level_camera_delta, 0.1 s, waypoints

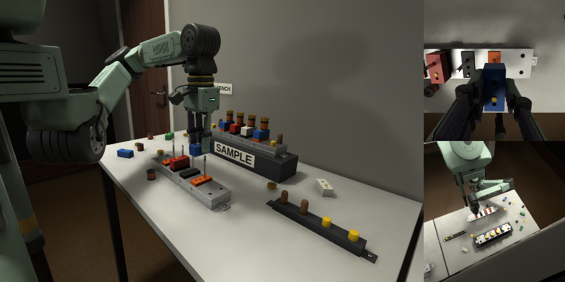R -26 182 518, 0 100 0, 65 0 -76, 25. Base. Camera 1175, 0 32 95, 100 -1 0

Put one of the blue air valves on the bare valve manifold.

R500503500500500500488 B499500500
